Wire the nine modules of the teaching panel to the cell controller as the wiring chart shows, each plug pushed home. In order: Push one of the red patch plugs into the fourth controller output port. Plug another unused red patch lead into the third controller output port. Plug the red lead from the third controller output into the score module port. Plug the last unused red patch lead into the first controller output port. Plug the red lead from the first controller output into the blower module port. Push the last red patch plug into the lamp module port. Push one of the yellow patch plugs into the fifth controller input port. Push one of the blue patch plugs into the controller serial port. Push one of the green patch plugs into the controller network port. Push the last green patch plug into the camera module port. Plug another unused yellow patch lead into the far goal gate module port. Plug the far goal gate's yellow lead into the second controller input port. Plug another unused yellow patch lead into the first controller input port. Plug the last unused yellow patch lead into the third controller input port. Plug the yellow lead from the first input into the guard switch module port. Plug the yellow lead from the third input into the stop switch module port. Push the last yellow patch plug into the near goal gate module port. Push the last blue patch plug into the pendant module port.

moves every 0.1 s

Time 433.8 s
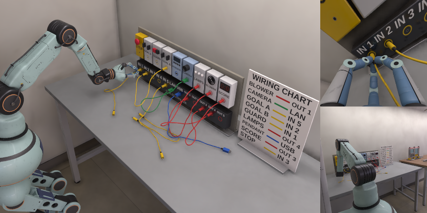C536 R466740670580521556509588454005t500490646i509506646m490506645e392651601

R499500499
R499501499
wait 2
R500500500
hold
Rt500505497i493496496m507497496
Rt500504498i494497497m506497497
Rt500501499i498499499m502499499
R500501501t500499500i501501500m499501500
Rt500497500i503502500m497502500
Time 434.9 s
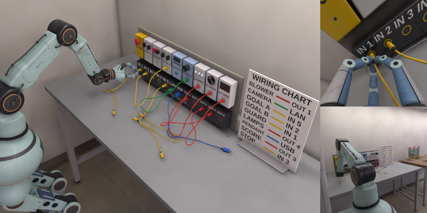C536 R465740670580520556509588454007t500488646i509505646m490505646e392650601

Rt500495500i505503500m495503500
Rt500489500i511507500m490506500
Rm492505501
Ri507504501
Rt500498501i502501501
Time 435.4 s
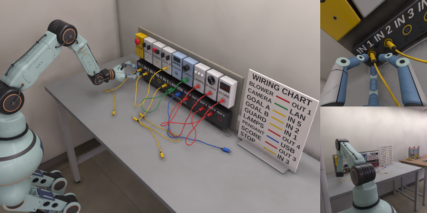C536 R465740670580520556509588454029t500477646i520512646m481511646e392651601

R500499499
R497494497t500501500
R495487494499500500500
R492479488497500501500
R491475481494500502500
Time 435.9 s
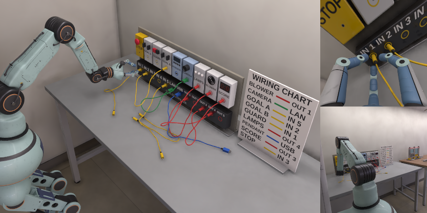C536 R463735667580522555509587452029t500477646i520512647m480511647e389644598

R493478475490500504500
R496483471486499506500t500501500i498499499m501499500
R498486468484498508500t500504499i494496498m505497498
R498487467484498508500t500499500i499499500m501500500
R498487467485497508500t500503499i496498498m504498498
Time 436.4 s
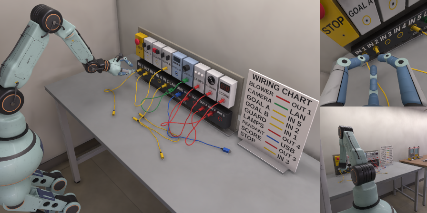C536 R460726651575544549502574432023t500480646i516509646m483510646e382626583

R499486466485497508500t500499501i501501501m499501501
R499485463485496509500t500504499i496498499m503498499
R499485461486495510500t500499501i502501501m498501501
R500487461487495510500t500503499i497498499m503498499
R502490462487494510500t500499501i501501501m498501501
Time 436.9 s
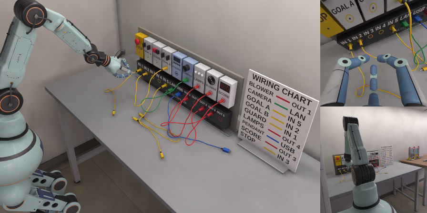C536 R459719630562567540498553415022t500480646i516509646m483510646e374614567

R506496465488493511500t500503499i497498499m503498499
R509501466489492513500t500501501i501500501m500500501
R511506467491491514500t500503499i497498499m503498499
R511507468493491513500t500500501i501500501m500500501
R511507470494490513500t500502499i497498499m503498499
